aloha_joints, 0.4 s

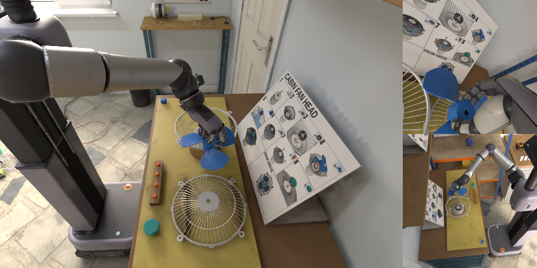R joints 127 48 43 107 69 70 -79, 538 -233 193, 0 0 -100, 76 -65 1, 32, tips 13 16 105, 20 59 105, 5 62 105, -8 36 47. Torso joints 844. Base. Camera 484 -657 630, 4 72 -69, 100 -5 1
[2.225, 0.837, 0.748, 1.876, 1.207, 1.218, -1.379, 0.40, 0.013, 0.016, 0.105, 0.020, 0.059, 0.105, 0.005, 0.062, 0.105, -0.008, 0.036, 0.047, 0.844, 0.000, 0.000, 0.000]

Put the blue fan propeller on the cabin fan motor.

[2.143, 0.553, 0.862, 1.827, 1.315, 1.310, -1.165, 0.22, 0.013, 0.028, 0.103, 0.019, 0.054, 0.104, 0.005, 0.055, 0.104, -0.008, 0.035, 0.048, 0.844, 0.000, 0.000, 0.000]
